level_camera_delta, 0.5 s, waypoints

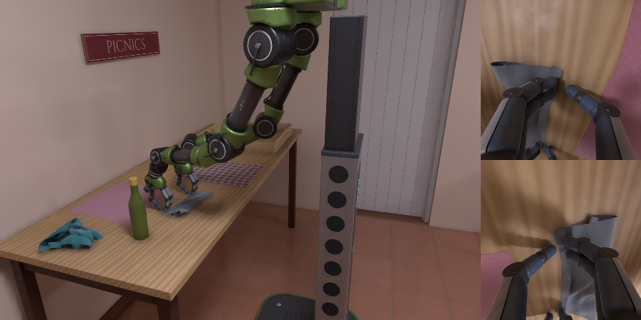R -263 706 1547, 18 98 -7, 92 -19 -35, 13, tips 0 -16 146, 12 14 146, -12 15 146. L -355 706 1386, 18 98 -7, -92 19 35, 14, tips 0 16 145, 12 -15 146, -12 -15 146. Base. Camera 726, -1 34 94, 100 3 0

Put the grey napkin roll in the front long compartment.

R481499507506500515500t500500500i500500501m500500500 L482498506506500515500t500501500i500500500m500501500 B500500500
